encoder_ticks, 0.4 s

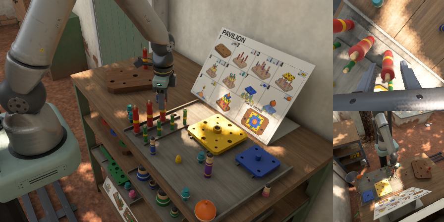R joints 23 25 21 122 -15 36 -126, 461 -40 959, 0 0 -100, 71 70 0, 42. Torso joints 572. Base. Camera -2 -743 1533, 46 67 -59, 83 -56 0
2311,2330,2284,3431,1878,2459,610,42,572,0,0,2048

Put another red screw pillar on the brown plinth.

2303,2355,2274,3436,1862,2430,620,42,572,0,0,2048
